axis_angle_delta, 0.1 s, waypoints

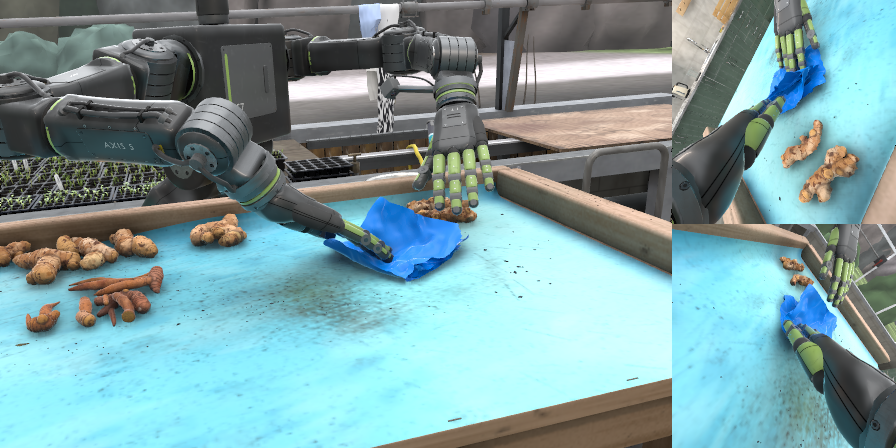R 474 -406 887, 6 -5 -100, 49 87 -1, 31, tips 56 104 74, 26 144 96, 4 157 98, -18 144 99, -40 123 85. L 573 -144 937, 13 7 -99, -26 97 4, 30, tips 56 -104 75, 27 -143 97, 4 -153 102, -18 -145 98, -40 -123 85. Camera 843 -971 1181, -48 82 -31, 87 49 -5

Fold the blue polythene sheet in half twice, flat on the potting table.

right position: -0.2 -0.1 -0.4; rotation: -0.59 0.79 0.15 1.5; gripper: 2.9; thumb: 0.0 0.0 0.0; index: 0.0 -0.2 0.2; middle: 0.1 -0.3 0.4; ring: 0.0 0.2 -0.3; little: 0.0 0.0 0.0
left position: 0.2 -0.3 -2.2; rotation: 0.43 -0.50 -0.76 0.8; gripper: 2.9; thumb: -0.2 -0.1 0.0; index: 0.0 0.0 0.0; middle: 0.0 0.0 0.1; ring: 0.0 0.0 0.0; little: 0.0 0.1 0.1
